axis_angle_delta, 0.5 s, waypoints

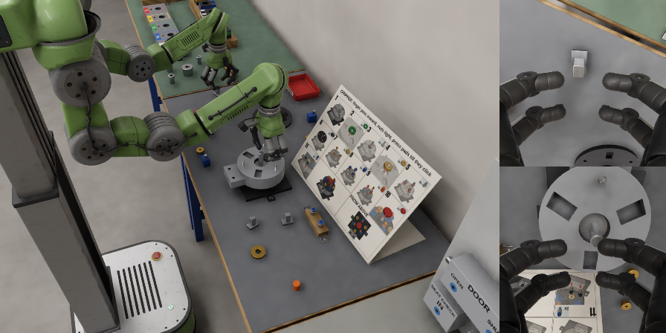R 522 -165 123, 0 0 -100, -9 100 0, 27, tips 18 -21 131, 18 21 131, -18 20 130, -18 -21 131. L 527 312 53, 0 0 -100, 94 33 0, 33, tips 19 25 131, 18 -25 131, -18 -25 131, -18 25 131. Base. Camera 135 -1057 1012, 25 67 -70, 94 -35 -1

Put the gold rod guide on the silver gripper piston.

right position: -3.3 -11.6 0.0; rotation: -0.01 0.02 1.00 5.3; gripper: 2.6; thumb: 0.0 0.0 0.0; index: 0.0 0.0 0.0; middle: 0.0 0.0 0.0; ring: 0.0 0.0 0.0
left position: 0.0 -0.1 0.0; rotation: 0.99 -0.14 0.00 0.1; gripper: 3.4; thumb: 0.0 0.0 -0.1; index: 0.0 0.0 0.0; middle: 0.0 0.0 0.0; ring: 0.0 0.0 0.0
base: -0.1 0.0 0.0
